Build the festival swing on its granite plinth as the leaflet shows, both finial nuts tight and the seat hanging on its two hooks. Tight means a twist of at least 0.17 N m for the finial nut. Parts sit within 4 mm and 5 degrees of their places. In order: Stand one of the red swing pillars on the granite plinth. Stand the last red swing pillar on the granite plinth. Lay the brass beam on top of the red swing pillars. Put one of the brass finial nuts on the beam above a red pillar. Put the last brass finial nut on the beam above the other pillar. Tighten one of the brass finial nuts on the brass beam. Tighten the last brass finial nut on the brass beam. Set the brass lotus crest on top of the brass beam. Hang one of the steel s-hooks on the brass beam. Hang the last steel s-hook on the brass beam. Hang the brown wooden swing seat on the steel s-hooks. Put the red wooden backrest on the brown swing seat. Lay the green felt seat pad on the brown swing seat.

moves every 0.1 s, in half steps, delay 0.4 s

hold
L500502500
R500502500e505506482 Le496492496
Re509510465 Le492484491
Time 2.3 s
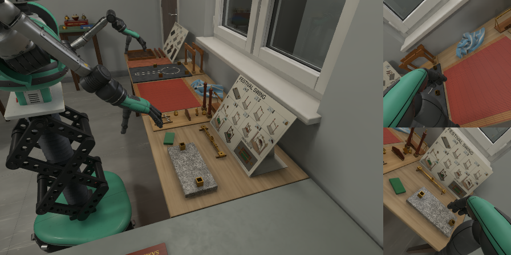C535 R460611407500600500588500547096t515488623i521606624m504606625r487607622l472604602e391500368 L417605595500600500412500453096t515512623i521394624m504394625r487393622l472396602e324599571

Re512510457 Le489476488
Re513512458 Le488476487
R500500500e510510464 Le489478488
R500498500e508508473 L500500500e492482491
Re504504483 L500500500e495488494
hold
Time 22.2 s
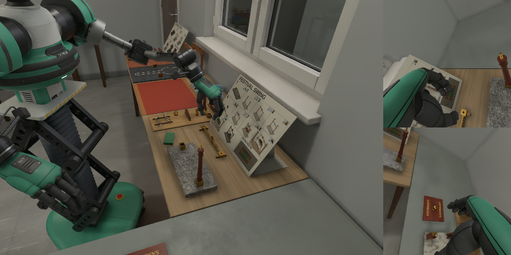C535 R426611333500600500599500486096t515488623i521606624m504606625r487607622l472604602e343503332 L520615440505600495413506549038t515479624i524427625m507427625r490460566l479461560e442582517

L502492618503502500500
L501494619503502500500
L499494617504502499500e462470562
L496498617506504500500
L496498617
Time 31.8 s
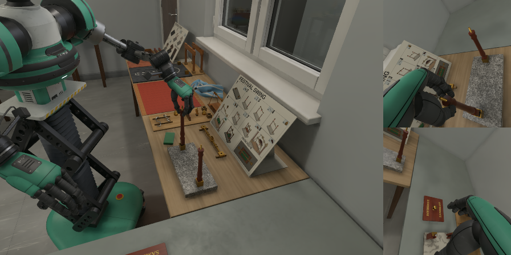C535 R426611333500600500599500486096t515488623i521606624m504606625r487607622l472604602e343503332 L493621447502600500414502550012t515468624i524441625m506441626r490457556l478458551e429588533

L500510500
L499510499
L500510500
L500512500
L499512501
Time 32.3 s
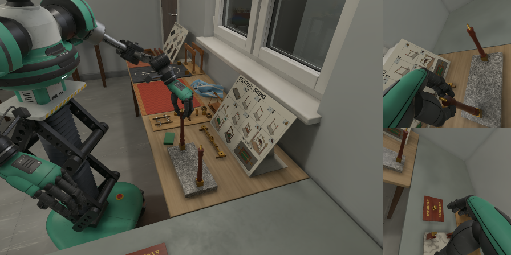C535 R426611333500600500599500486096t515488623i521606624m504606625r487607622l472604602e343503332 L493625447502600500413502550012t515468624i524441625m506441626r490457556l478458551e428589533

L499510501
L500510500
L500510500
L500510500
L500500500
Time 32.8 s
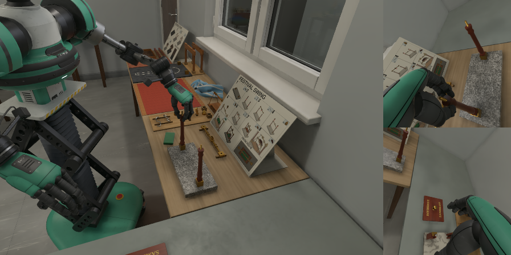C535 R426611333500600500599500486096t515488623i521606624m504606625r487607622l472604602e343503332 L493628447502600500414502550012t515468624i524441625m506441626r490457556l478458551e427590533

hold
L501500501
hold
hold
hold
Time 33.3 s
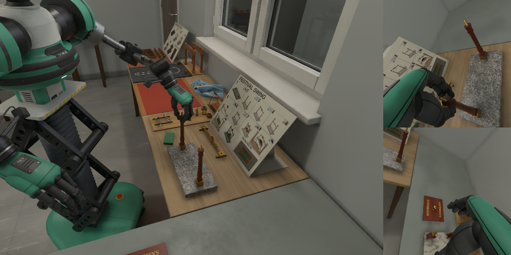C535 R425611333500600500599500486096t515488623i521606624m504606625r487607622l472604602e343503332 L493629447502600500414502550012t515468624i524441625m506441625r490457556l478458551e427590532

Lt501483495i498509497m500509497
Lt500494499i499504499m500503499
Lt500501500i500499500m500499500
hold
Lt500501500i500498500m500498500
Lt500502500i500498500m500498500
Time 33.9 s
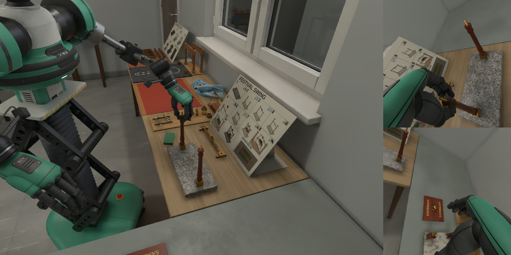C535 R426611333500600500599500486096t515488623i521606624m504606625r487607622l472604602e343503332 L493629447502600500414502550012t515468624i524441625m506441626r490457556l478458551e427590532

Lt500505500i500494500m500494500r500500501l500500501
Lt500510500i500489500m500488500r500502503l500502504
Lt500508500i500490500r500503504l501503504
Lr500502507l500501504
Ll500500502
Lr500500504l500500502
L500498500r500500502
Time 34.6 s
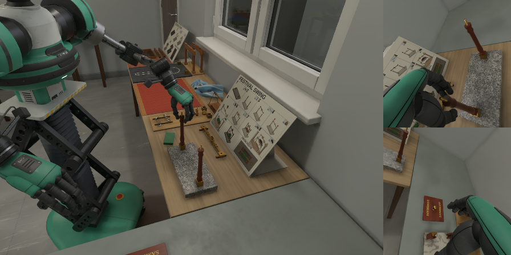C535 R426611333500600500599500486096t515488623i521606624m504606625r487607622l472604602e343503332 L493629447502600500413502550035t515478624i524429625m506429626r490459559l478460554e427590532

L500486500r500500502l500500502
L500470500
L501458501l501500502
L501452501
L501456501
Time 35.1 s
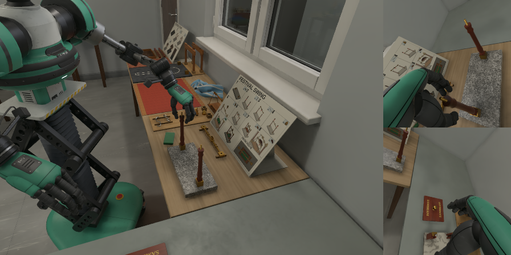C535 R426611333500600500599500486096t515488623i521606624m504606625r487607622l472604602e343503332 L493628447502600500413502550038t515480624i524427625m506427626r490460565l478461557e427590532

L499468501l500500501
L500482500
hold
hold
hold
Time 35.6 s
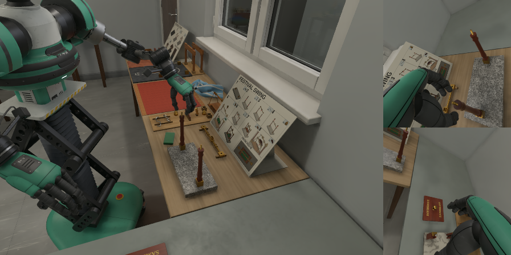C535 R426611333500600500599500486096t515488623i521606624m504606625r487607622l472604602e343503332 L493618448502600500413502550038t515480624i524427625m506426626r490460566l479461559e430587533

L511504517497496500500t500499500i500501500m500501499
L524510535494492500500
L539520551490484498500
L548532562485478498500
L552550553483470502500
L549566536484464506500
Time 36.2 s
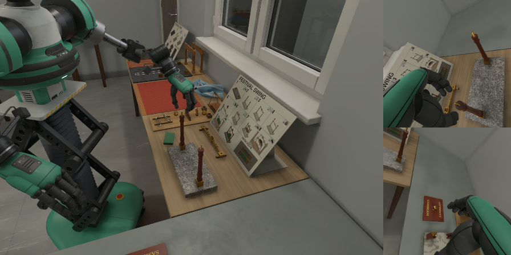C535 R426611333500600500599500486096t515488623i521606624m504606625r487607622l472604602e343503332 L495617450502600499412502548037t515480624i524427625m506427625r490460566l479461559e429587535

L546584509485456511500
L544594492487450515500
L546596488489448515500e516534428
L552586498494448514500
L557568515498454510500
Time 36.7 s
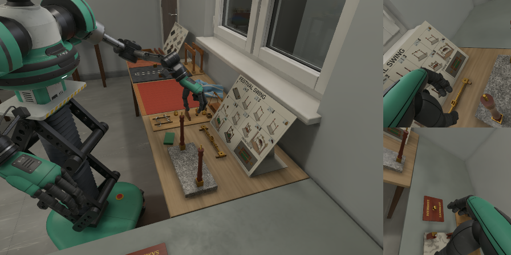C535 R426611333500600500599500486096t515488623i521606624m504606625r487607622l472604602e343503332 L506627461501599487404505528036t515479624i524428625m506428625r490460566l479461559e424589537

L557554529501462507500
L550542530503472503500
L536536524501482501500
L518532514501490499500
L507530505
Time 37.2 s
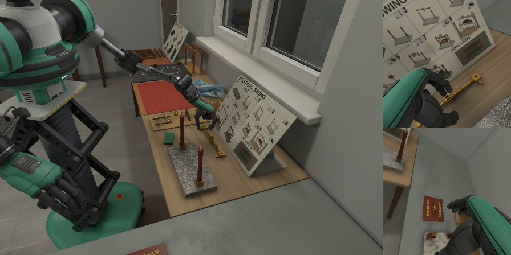C535 R426611333500600500599500486096t515488623i521606624m504606625r487607622l472604602e343503332 L521652462496597478402492480036t515479624i524428625m506428625r490460566l479461560e430596517

L501520499
hold
hold
hold
L500512500
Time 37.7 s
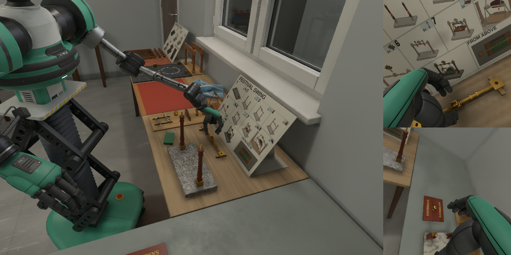C535 R426611333500600500599500486096t515488623i521606624m504606625r487607622l472604602e343503332 L528662467498598478406491468036t515479624i524428625m506428625r490460566l479461560e432596511

L500526500
L499530499
L499528499
L499526501
L500520500
